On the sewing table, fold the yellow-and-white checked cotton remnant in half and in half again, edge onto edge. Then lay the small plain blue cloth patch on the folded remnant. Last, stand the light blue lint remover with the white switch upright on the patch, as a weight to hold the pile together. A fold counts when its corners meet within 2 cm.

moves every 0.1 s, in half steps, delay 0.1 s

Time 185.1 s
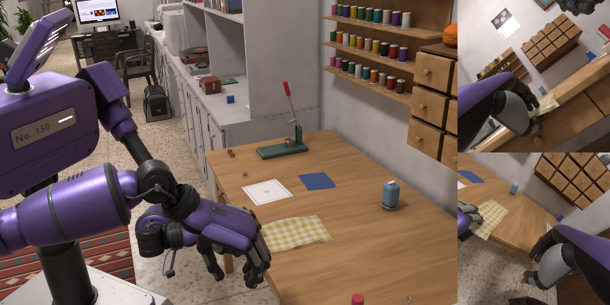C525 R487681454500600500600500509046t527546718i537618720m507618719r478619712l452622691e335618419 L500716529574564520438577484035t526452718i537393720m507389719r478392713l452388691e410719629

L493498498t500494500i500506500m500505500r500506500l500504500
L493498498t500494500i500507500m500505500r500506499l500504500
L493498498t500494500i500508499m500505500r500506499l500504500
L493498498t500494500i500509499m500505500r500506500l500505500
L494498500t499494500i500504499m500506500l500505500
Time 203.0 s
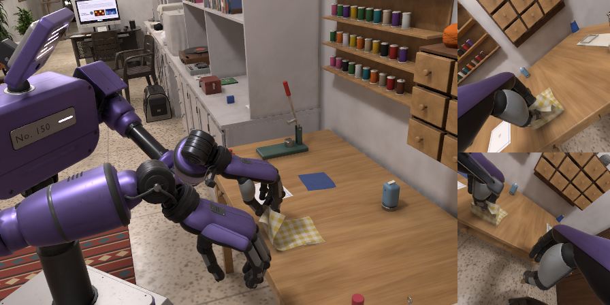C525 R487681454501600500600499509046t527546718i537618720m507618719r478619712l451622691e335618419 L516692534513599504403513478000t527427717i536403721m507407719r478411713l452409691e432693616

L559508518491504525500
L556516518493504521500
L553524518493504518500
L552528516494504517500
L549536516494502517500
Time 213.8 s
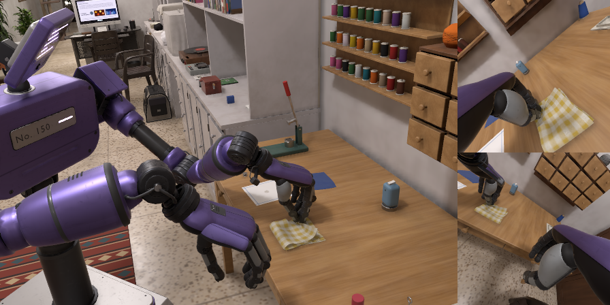C525 R487681454500600500600500509046t527546718i537618720m507618719r478619712l451622691e335618419 L544708552509600502402509480000t526426717i537409721m507410720r478412713l452408691e438696630

L514486506497500511500
L521488507497500514500
L521494507497500514500
L518498507497500511500
L514502506497500508500
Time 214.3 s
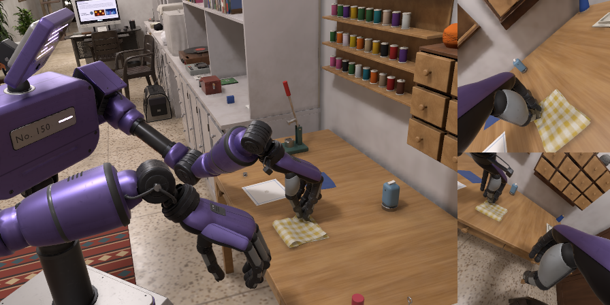C525 R487681454500600500600500509046t527546718i537618720m507618719r478619712l451622691e335618419 L548706553496600500402496480000t525425717i537409721m507410720r478412713l452408691e442688627

L511500506497500506500
L506502503
L503500503499500499500
hold
hold
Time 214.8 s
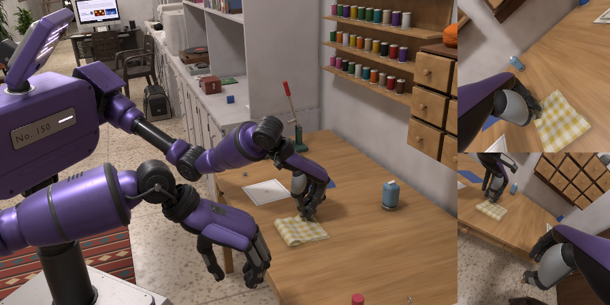C525 R487681454500600500600500509046t527546718i537618720m507618719r478619712l452622691e335618419 L550706554489599498402489481000t525425717i537409721m507410720r478412713l452408691e445684626

hold
hold
hold
hold
L500500500
hold
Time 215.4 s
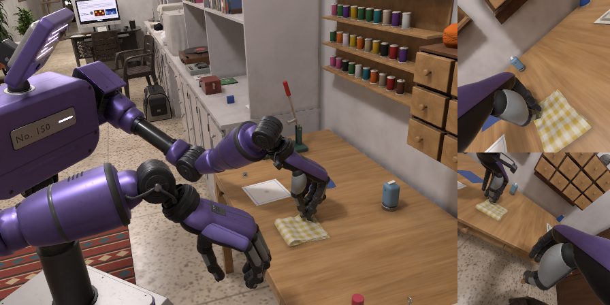C525 R487681454500600500600500509046t527546718i537618720m507618719r478619712l451622691e335618419 L551706554490599498402490481000t525425717i537409721m507410720r478412713l452408691e444684626

hold
hold
L497494500500500503500
L500486497498500507500
L503478494498500510500
L502476493498500513500
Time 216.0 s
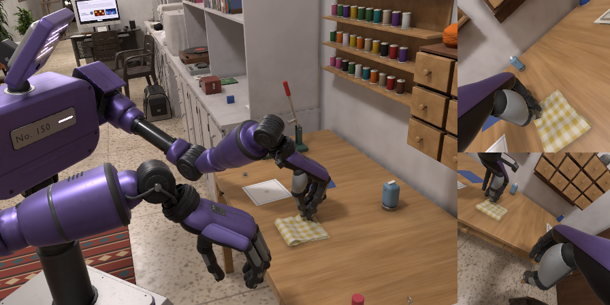C525 R487681454500600500600500509046t527546718i537618720m507618719r478619712l452622691e335618419 L551705554488599497403487481000t525425717i537409721m507410720r478412713l452408691e445682625

L500476494497500511500
L499478496497500508500
L499484496499500504500
L499488496499500501500
hold
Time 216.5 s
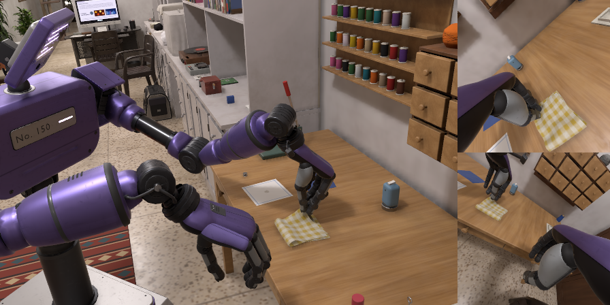C525 R487681454500600500600500509046t527546718i537618720m507618719r478619712l452622691e335618419 L551699552477597496405477481000t525425717i537409721m507411720r478412713l452408691e449672621

hold
hold
hold
L497498500
hold
hold
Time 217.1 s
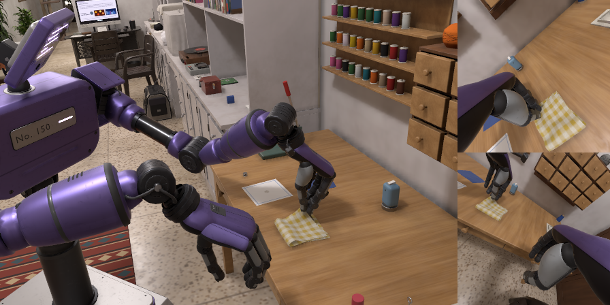C525 R487681454500600500600500509046t527546718i537618720m507618719r478619712l452622691e335618419 L551699552477597495405477481000t525425717i537409721m507411719r478412713l452408691e449671621

hold
hold
hold
hold
hold
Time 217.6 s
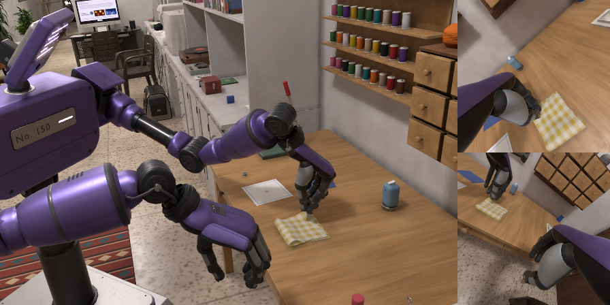C525 R487681454500600500600500509046t527546718i537618720m507618719r478619712l451622691e335618419 L551699552477597495405477481000t525425717i537409721m507414718r478412713l452408691e449671621

hold
Lt501503501i500500499m500495501r500496500l500496500
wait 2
Lt501495498i499505498m500501500
hold
Lt501498499i499503499m500501500
Lt501499500i500502499
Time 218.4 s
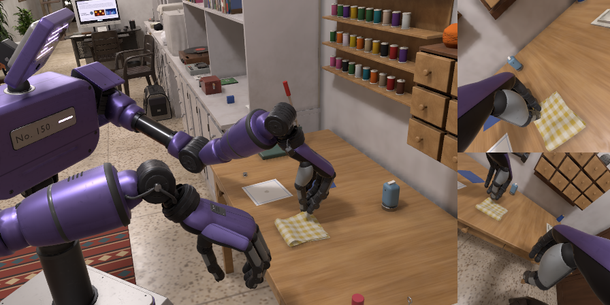C525 R487681454500600500600500509046t527546718i537618720m507618719r478619712l452622691e335618419 L551699552477597495405477481000t525427717i537408720m507410719r478408713l452405691e449671621

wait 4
Lt501499499
hold
Lt501498499
Lt501497499
L497490503t501499500i500501500m500498500r500498500l500498500
L497472511500500497500t501508500i500490501m500492500r499490500l499490501
L497456528502498490500t501516500i500485501m500484500r499480501l497482501
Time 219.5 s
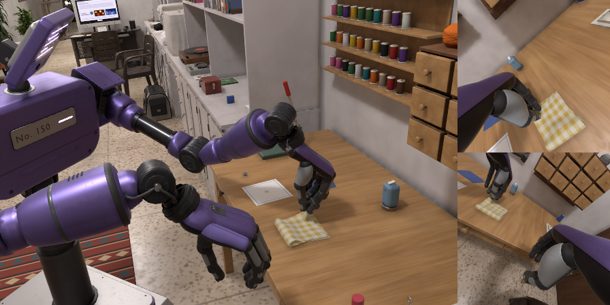C525 R487681454500600500600500509046t527546718i537618720m507618719r478619712l451622691e335618419 L551698552477597495405477481000t525427717i537407720m507409719r478408713l452404691e449671621

L495458555505498482500t500523501i499483501m500487499r500485499l501486500
L495472572506498477500t500517501i499486499m500485500r501488499l501489499
L496486573506498480500m500489501r501493499l501492499
L496492559504498487500m500492501r500495500
L497494542504500493500l500497500
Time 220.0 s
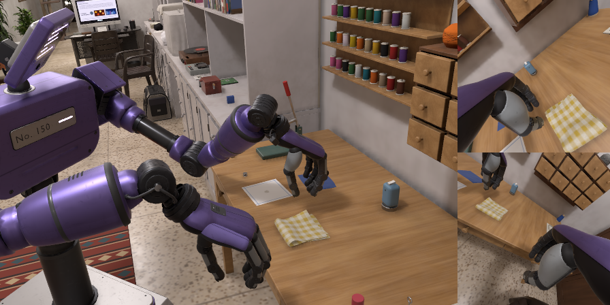C525 R487681454500600500600500509046t527546718i537618720m507618719r478619712l452622691e335618419 L551689566496600497402496479037t526451718i536387720m507388719r478386712l452384691e448683632

L498496527506500497500
L498500513
Le510478493
hold
hold
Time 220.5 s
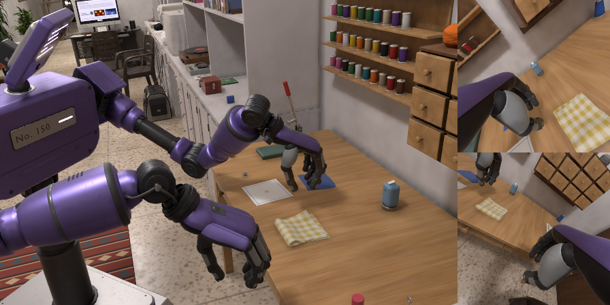C525 R487681454500600500600500509046t527546718i537618720m507618719r478619712l451622691e335618419 L551689572501600500402501479040t526452718i536385719m507385719r478384712l452380691e448686638

L485502487
L471508473
L457514458
L451516453501498499500
L447518448
